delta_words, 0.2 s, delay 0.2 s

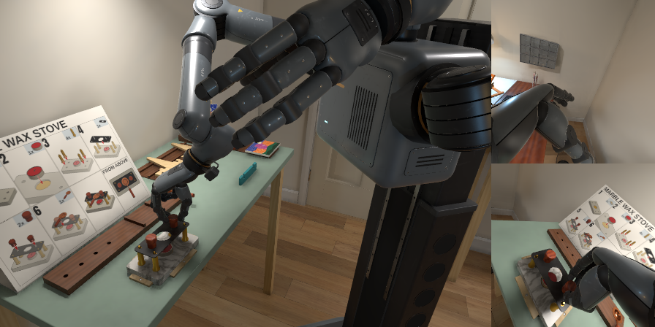R -159 471 653, 0 100 -1, -100 0 -2, 16, tips 16 27 123, 25 60 125, 6 59 124, -13 41 61. L -5 78 315, -78 61 14, 22 5 97, 96, tips 17 13 122, 29 -106 123, 6 -107 125, -18 -107 121. Base. Camera 563, 1 45 89, 100 -3 0

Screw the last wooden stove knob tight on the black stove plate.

R down 1 near 2 cw 53 close 15t502512497i499492497m500494498r500501497 L near 1 tipaway 0t500500500i500500500m500500500r500500500 B500500500
